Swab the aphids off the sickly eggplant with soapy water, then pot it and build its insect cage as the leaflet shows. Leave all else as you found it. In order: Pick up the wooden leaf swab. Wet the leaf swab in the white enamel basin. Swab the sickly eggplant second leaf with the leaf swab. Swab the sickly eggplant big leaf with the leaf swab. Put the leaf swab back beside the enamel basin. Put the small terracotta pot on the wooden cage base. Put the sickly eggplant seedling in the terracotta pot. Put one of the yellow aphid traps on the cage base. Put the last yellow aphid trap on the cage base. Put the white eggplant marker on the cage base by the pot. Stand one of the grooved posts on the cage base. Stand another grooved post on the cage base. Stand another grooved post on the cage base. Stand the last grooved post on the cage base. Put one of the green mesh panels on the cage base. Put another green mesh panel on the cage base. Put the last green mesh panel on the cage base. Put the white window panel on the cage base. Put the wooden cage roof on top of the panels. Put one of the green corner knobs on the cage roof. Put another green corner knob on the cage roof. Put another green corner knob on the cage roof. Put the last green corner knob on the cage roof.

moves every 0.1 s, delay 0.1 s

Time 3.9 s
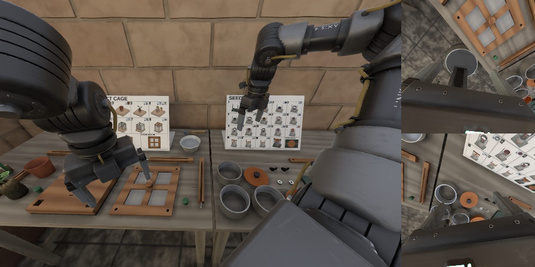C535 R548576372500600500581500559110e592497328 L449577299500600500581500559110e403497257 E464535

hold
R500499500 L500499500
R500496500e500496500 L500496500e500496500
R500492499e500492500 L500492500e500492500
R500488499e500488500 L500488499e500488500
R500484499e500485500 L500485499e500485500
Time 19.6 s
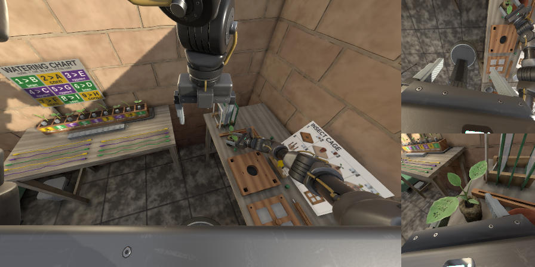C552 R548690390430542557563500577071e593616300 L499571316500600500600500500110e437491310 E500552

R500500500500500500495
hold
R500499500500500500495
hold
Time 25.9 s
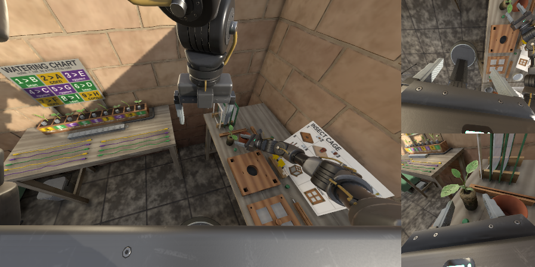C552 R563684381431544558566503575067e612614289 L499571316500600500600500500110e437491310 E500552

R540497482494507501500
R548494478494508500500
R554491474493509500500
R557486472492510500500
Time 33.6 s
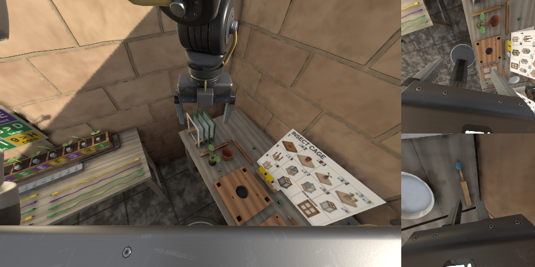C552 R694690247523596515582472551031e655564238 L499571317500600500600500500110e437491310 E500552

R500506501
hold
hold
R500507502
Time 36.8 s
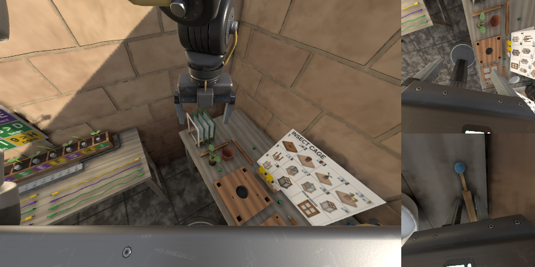C552 R696707250524596515582472550031e651583239 L499571317500600500600500500110e437491310 E500552

hold
hold
R500500500500500500476
hold
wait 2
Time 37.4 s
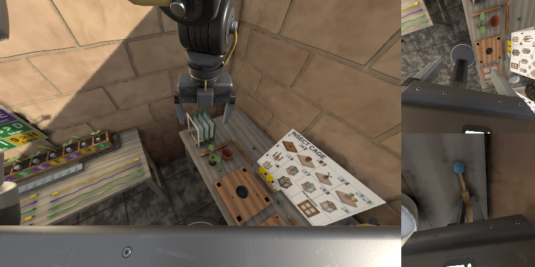C552 R696707250524596515582472550015e651583239 L499571317500600500600500500110e437491310 E500552

hold
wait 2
Re500500495
hold
Re500501491
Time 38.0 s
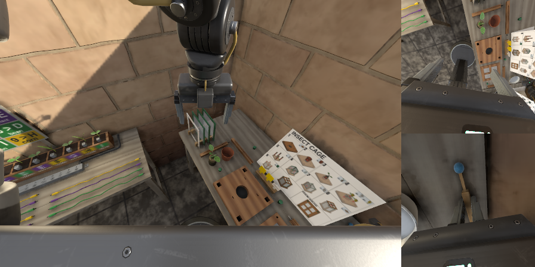C552 R696707250524596515582472550015e651583238 L499571317500600500600500500110e437491310 E500552

hold
Re499500489
hold
Re499502490
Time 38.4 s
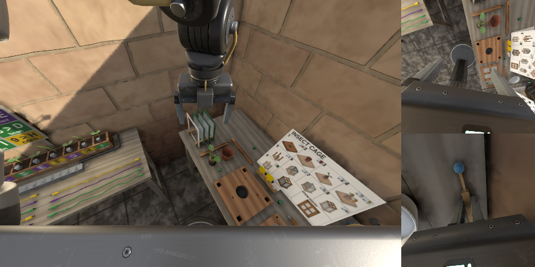C552 R696707250524596515582472550015e651584235 L499571317500600500600500500110e437491310 E500552

Re499502490
Re499503489
Re499504490
R500497500
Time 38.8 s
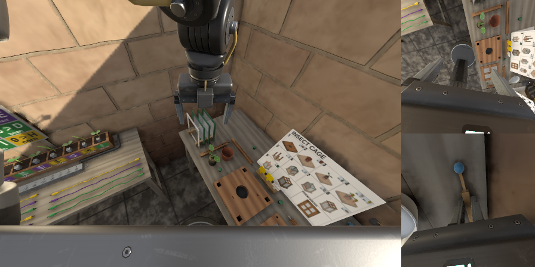C552 R696707250524596515582472550015e651584230 L499571317500600500600500500110e437491310 E500552

R500488499
R499477500499498499500
R498466501499495495500
R493460502497491491500
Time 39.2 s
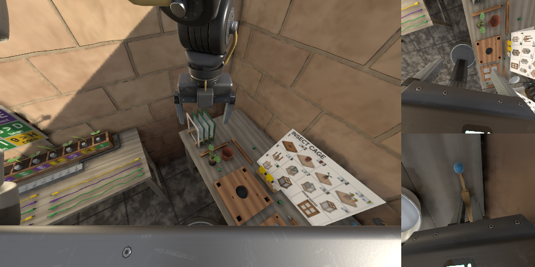C552 R695699250526595515579470553015e653574232 L499571317500600500600500500110e437491310 E500552

R488458502495486485500
R484459502492482481500
R481463500490480478500
R479468498488481478500
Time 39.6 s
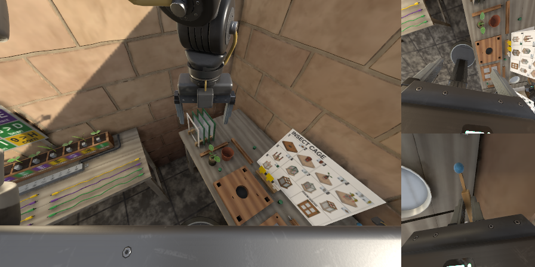C552 R690682250546588513556460573015e656557239 L499571317500600500600500500110e437491310 E500552

R477472495487483478500
R476475492485484478500
R476479490482486478500
R476483488480488478500
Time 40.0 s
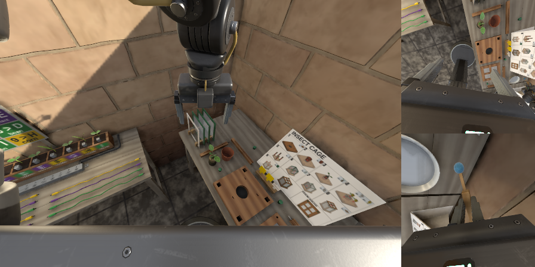C552 R680672248568573509525465590015e656555241 L499571317500600500600500500110e437491310 E500552

R475489486478490479500
R475496485478491480500
R478506488480493483500
R483513489483496487500
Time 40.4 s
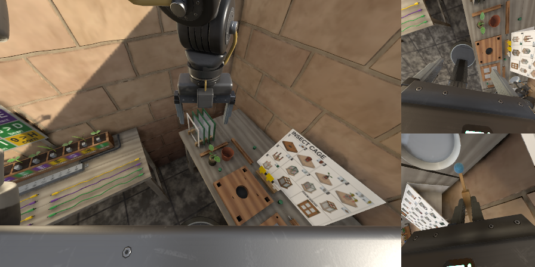C552 R670669242584554500506489599015e655569232 L499571317500600500600500500110e437491310 E500552

R490513492489498492500
R495509497494499496500
hold
R499502499
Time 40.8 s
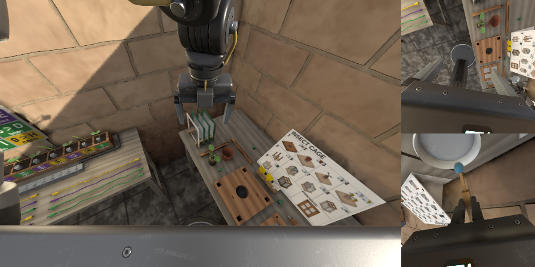C552 R667673240588547496504500600015e652579228 L499571317500600500600500500110e437491310 E500552

hold
hold
R500509499
R500519499500501500500
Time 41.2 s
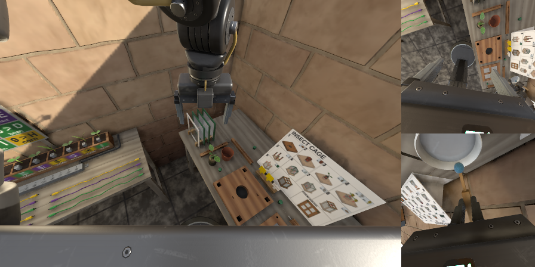C552 R668674240588547496504500600015e652580228 L499571317500600500600500500110e437491310 E500552

R500527500
R500530500
R499528500
R499525500
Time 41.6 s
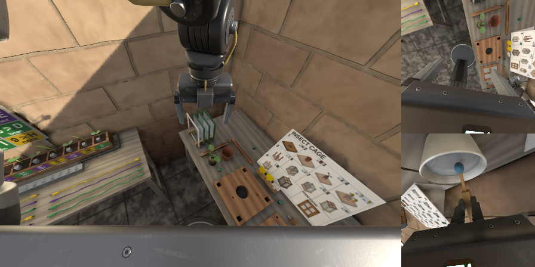C552 R668687240588547495505500600015e648590230 L499571317500600500600500500110e437491310 E500552

R499515497
R498506494
R499500492
R499499492
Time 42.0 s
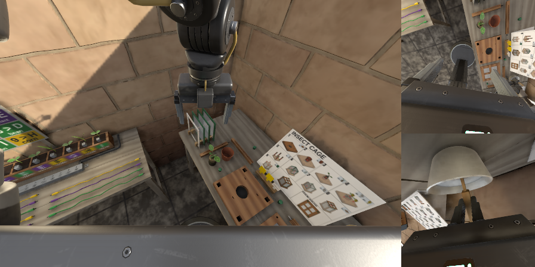C552 R667690238588547495505500600015e647593232 L499571317500600500600500500110e437491310 E500552

R499499492
R499498493
R499491496
R499484499
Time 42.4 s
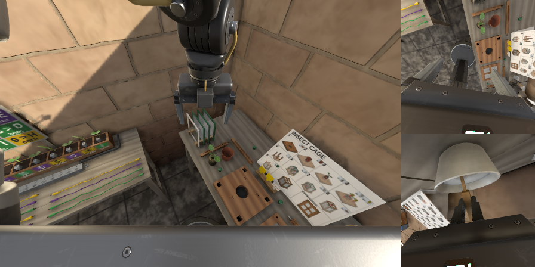C552 R667687235588547495505500600015e648592231 L499571317500600500600500500110e437491310 E500552

R500476499
R500473499
R500473499
R500477499
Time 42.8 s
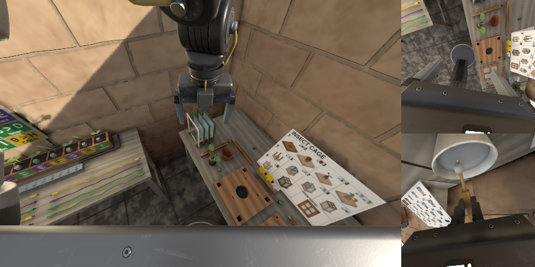C552 R667678235588547495505500600015e651583229 L499571317500600500600500500110e437491310 E500552

R500483500
R500489501
hold
R500498500
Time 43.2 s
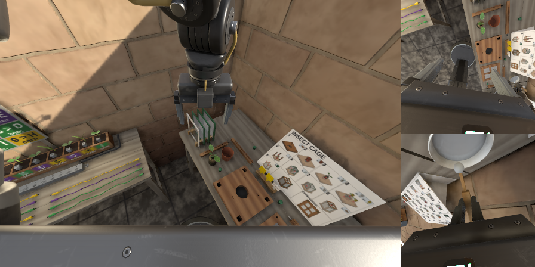C552 R667673235588547495505500600015e652578228 L499571317500600500600500500110e437491310 E500552

hold
hold
R492495503498499504500
R482492508496498508500e503487493
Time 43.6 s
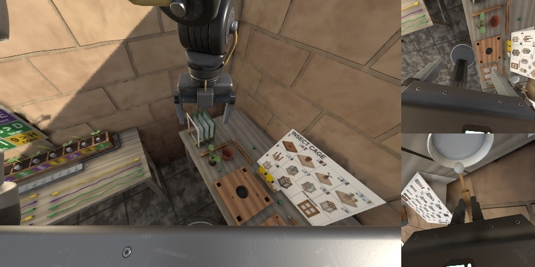C552 R666673236587549495505501600015e653577228 L499571317500600500600500500110e437491310 E500552

R466497517495496514500
R455507525494494517500
R449515533494491518500
R450519537495489518500
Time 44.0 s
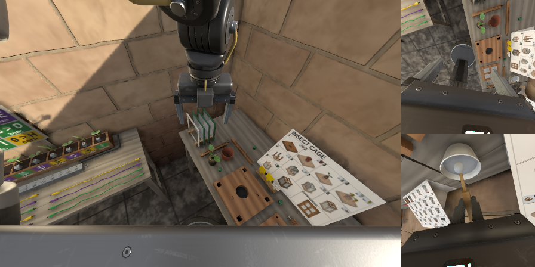C552 R649674245575566496496510599015e651579221 L499571317500600500600500500110e437491310 E500552

R452518540497488516500
R453516540499487515500
R455513542500486514500
R457511544501485513500
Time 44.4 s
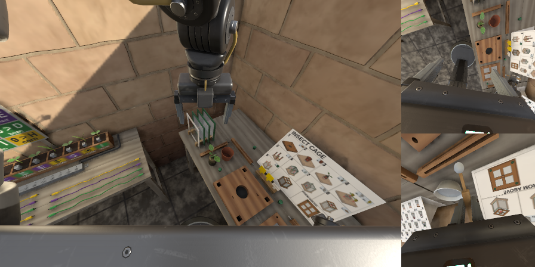C552 R630681261559581506476511597015e644593213 L499571317500600500600500500110e437491310 E500552

R457510544502485512500
R456508546503484511500
R454505546503484510500
R455501547504483509500
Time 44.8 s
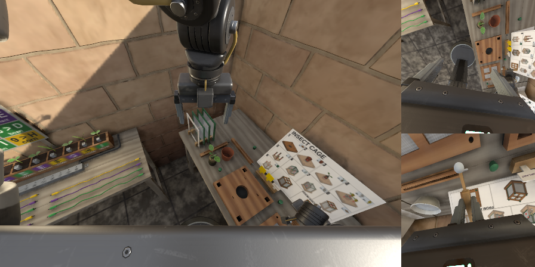C552 R613684279543588519455503589015e632610209 L499571317500600500600500500110e437491310 E500552

R455499546504483508500
R455500545505483507500
R455498546506483506500
R456498545507483506500
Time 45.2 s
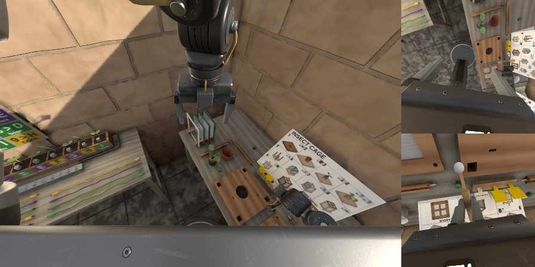C552 R595684298528590533435493576015e618625213 L499571317500600500600500500110e437491310 E500552

R456496544507482505500
R458493544508482504500
R457491544509482503500
R457489543509482502500e498506536
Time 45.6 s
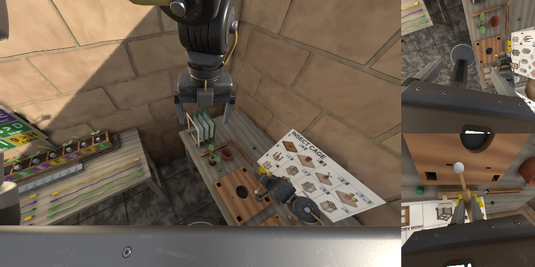C552 R577681316513587548419481556015e614631226 L499571317500600500600500500110e437491310 E500552

R458486542510481501500
R454483542510481501500
R456480541512481500500
R455479539512481500500e489505533
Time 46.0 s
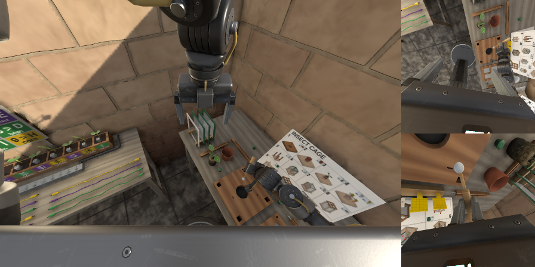C552 R559675334498579562408475529015e611633241 L499571317500600500600500500110e437491310 E500552

R457478537513482498500e488505530
R458477535513483498500e486504529
R464480529512485497500e489502525
R472484522510488498500e491501519
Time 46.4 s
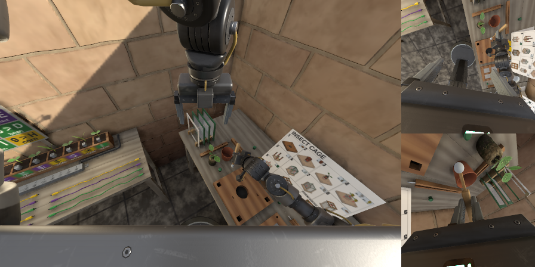C552 R542666348484567572403475502015e605635253 L499571317500600500600500500110e437491310 E500552

R482490513507492498500
R489493508504495499500
R495496503
hold
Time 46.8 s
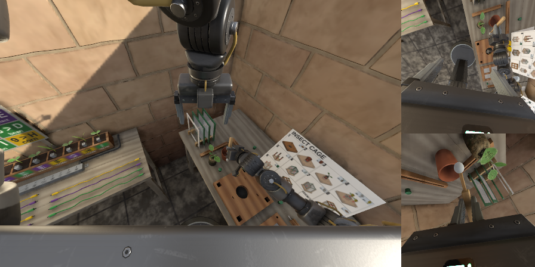C552 R537663352479563575403477492015e604635257 L499571317500600500600500500110e437491310 E500552

hold
R500500500
hold
R496497503502498500500
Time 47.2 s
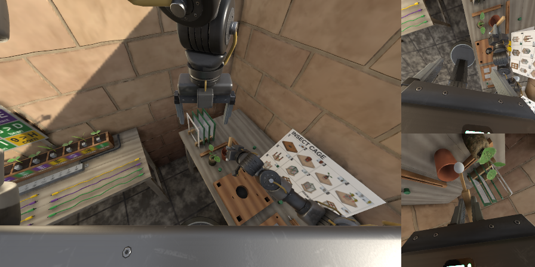C552 R537663352479563575403477492015e604635257 L499571317500600500600500500110e437491310 E500552

R488492506504496499500
R478486512508492497500
R468481519512488496500
R461477524516485495500
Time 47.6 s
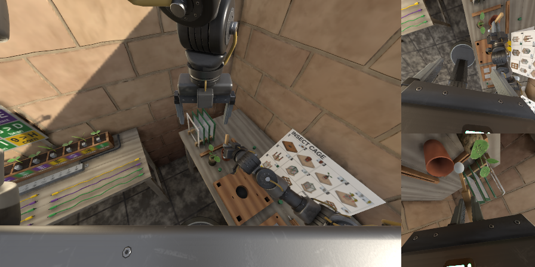C552 R528658357473555579404482479015e600636262 L499571317500600500600500500110e437491310 E500552

R458475525518484494500
R461483522517485494500
R469496516514488495500
R480507508510492497500
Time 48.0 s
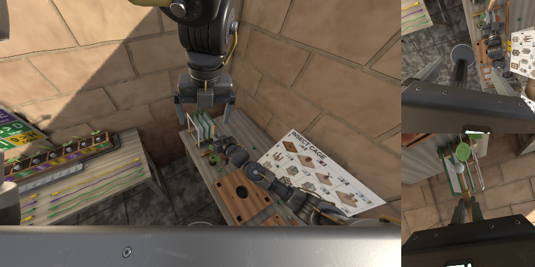C552 R513651366460540583409497458015e594635270 L499571316500600500600500500110e437491310 E500552

R490512502
R497514500
R500515500
R501516499
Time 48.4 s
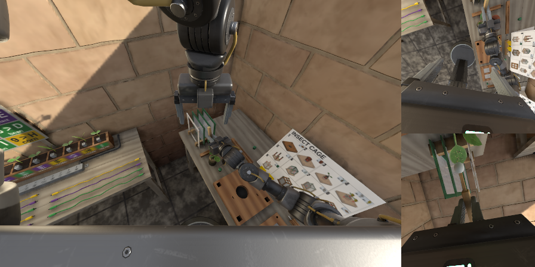C552 R510657367458536583411500455015e592636270 L499571317500600500600500500110e437491310 E500552

R500515499
R500512501
R499507504
R499504507
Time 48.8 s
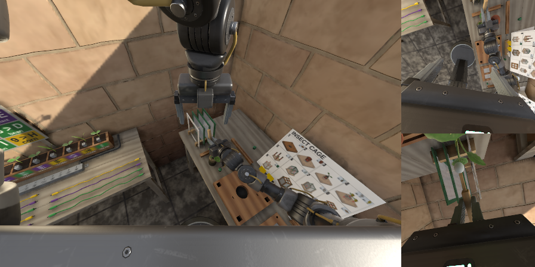C552 R510662368458536583411500455015e590637269 L499571317500600500600500500110e437491310 E500552

R497502509
R497502509
R496502508
R497502508
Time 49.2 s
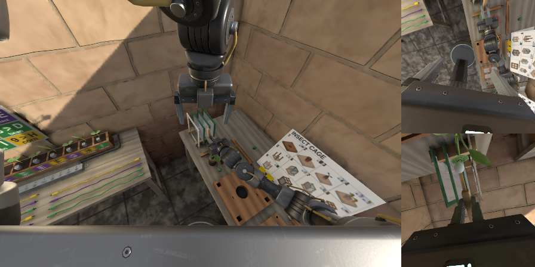C552 R509663371458537583411500455015e588637272 L499571317500600500600500500110e437491310 E500552

R497501508
hold
R499499498
R501498493
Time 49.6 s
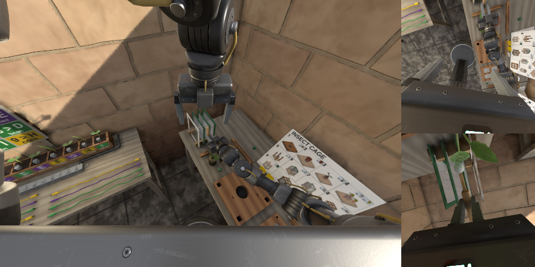C552 R508663372458537583411500455015e587636273 L499571317500600500600500500110e437491310 E500552

R502497491e502503492
R503497492
R502497491
R502497492
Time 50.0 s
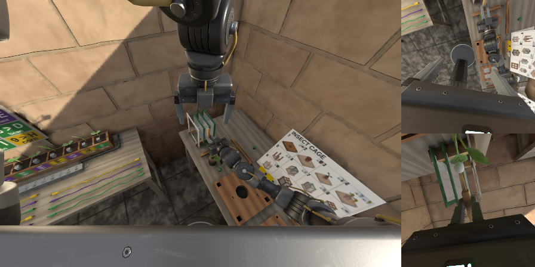C552 R509662369458537583411500455015e589637270 L499571317500600500600500500110e437491310 E500552

R502498492
R501499496
R499501501
R497502505
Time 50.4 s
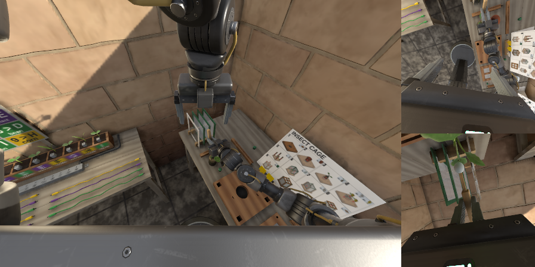C552 R509661368458536583411500455015e589637269 L499571317500600500600500500110e437491310 E500552

R496502507
R496503507
R496502507
R497502507
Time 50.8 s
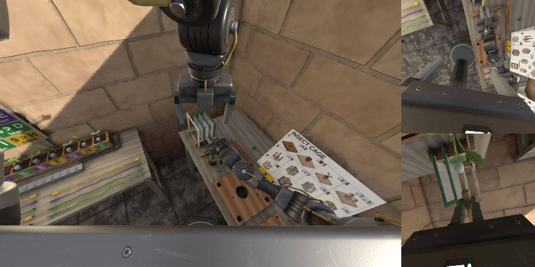C552 R508662370458537583411500455015e587637271 L499571317500600500600500500110e437491310 E500552

R498502508
hold
R500499499
R501497493
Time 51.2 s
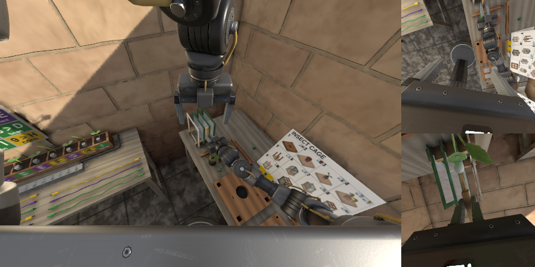C552 R508663372458536583411500455015e586637272 L499571316500600500600500500110e437491310 E500552

R501497490
R502498491
R501497492
R501498492
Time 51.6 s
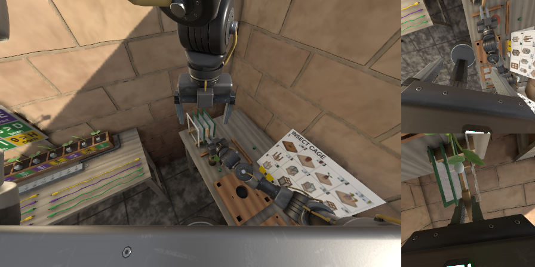C552 R508661368458536583411500455015e588637270 L499571317500600500600500500110e437491310 E500552

R501498492
hold
R500501502
R499503507
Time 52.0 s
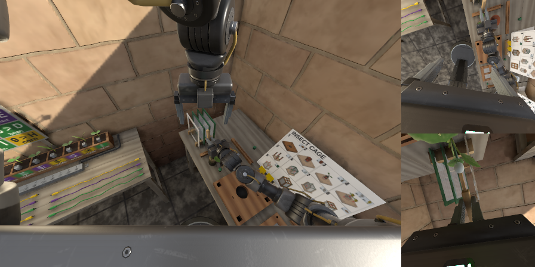C552 R508662367458536583411500455015e589638269 L499571317500600500600500500110e437491310 E500552

R498503509
R496503508
R495501507
R496501507
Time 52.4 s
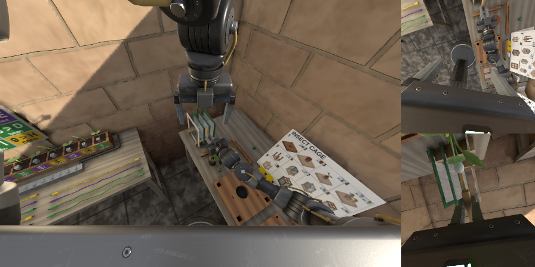C552 R507663370458537583411500455015e586637271 L499571316500600500600500500110e437491310 E500552

R497502507
R498502504
R499500498
R501497493
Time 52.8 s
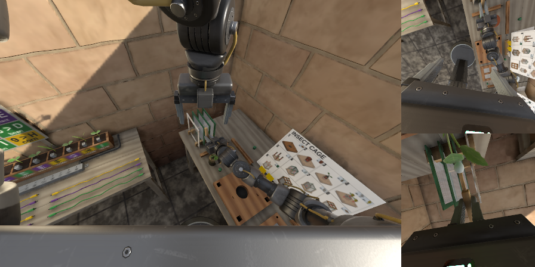C552 R506663371458537583411500455015e585637273 L499571316500600500600500500110e437491310 E500552

R502497491
R503497491
R502497491
R502497492
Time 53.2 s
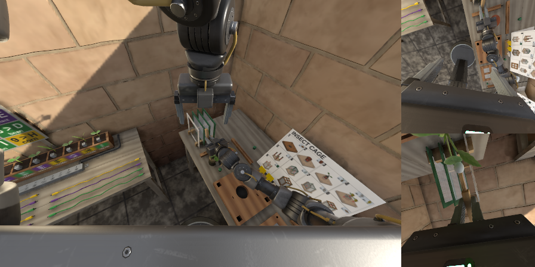C552 R507662368458537583411500455015e587638270 L499571317500600500600500500110e437491310 E500552

R502497492
R502494493
R501488495
R500483498
